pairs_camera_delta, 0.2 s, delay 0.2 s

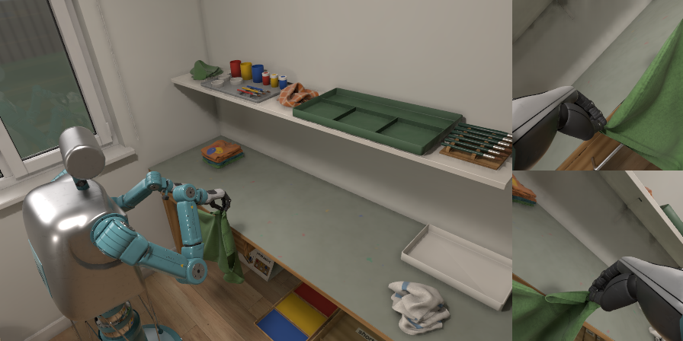R -139 161 1455, 28 73 63, 74 -58 33, 0, tips 16 45 122, 22 55 125, 5 54 124. L -329 157 1701, 19 79 58, -77 48 -41, 0, tips 13 -49 121, 21 -51 124, 3 -55 123. Base. Camera 1875, -9 -85 -52

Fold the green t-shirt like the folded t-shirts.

R: position x=+46 y=-5 z=+52 rotation rx=-1.6 ry=-1.1 rz=+1.8 thumb thumb_x=+5 thumb_y=+32 thumb_z=-20 index index_x=-3 index_y=-25 index_z=-14 middle middle_x=-1 middle_y=-11 middle_z=-6 | L: position x=+28 y=-16 z=+36 rotation rx=-1.6 ry=-0.8 rz=+1.5 thumb thumb_x=+7 thumb_y=-29 thumb_z=-18 index index_x=-2 index_y=+20 index_z=-11 middle middle_x=+1 middle_y=+11 middle_z=-5 | base forward=+0 left=+0 turn_left=+0.0
